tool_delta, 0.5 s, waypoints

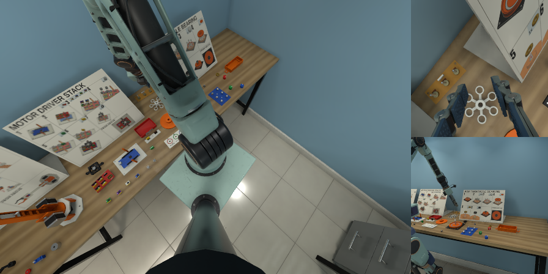R -292 601 548, -3 92 39, 99 -1 11, 44. Base. Camera 735, 0 93 36, 100 0 0

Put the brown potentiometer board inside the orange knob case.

R508457528529518443500
